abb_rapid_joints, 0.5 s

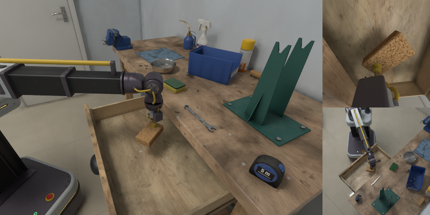R joints -18 89 161 153 0 -89 59, 803 248 826, 0 0 -100, -65 -76 0, 0. Torso joints 530. Camera 1000 -251 1302, -26 77 -58, 95 32 1
MoveAbsJ [-18.2,89.2,160.6,153.0,0.0,-89.3,58.5], vmax, fine, tool0;
g_MoveTo 0.0;
Set_torso [530.0];

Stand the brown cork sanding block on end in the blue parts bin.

MoveAbsJ [-18.1,90.8,159.9,152.3,0.3,-90.6,58.5], vmax, fine, tool0;
